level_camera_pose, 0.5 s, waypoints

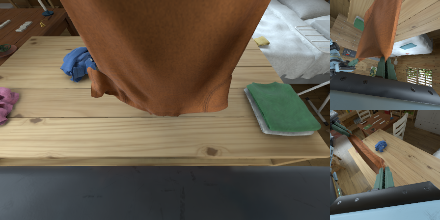R 148 -37 259, -68 59 42, 53 1 85, 4. L -147 -39 258, 68 60 43, -53 0 85, 4. Base. Head 0 58. Camera 1268, 0 85 53, 100 0 0
R537491315432559542553501585004 L463490315568560543447500585004 B500500500 E500500

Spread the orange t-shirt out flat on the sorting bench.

R537487313430558541551500586000 L464486313570558541450499587000 E500499
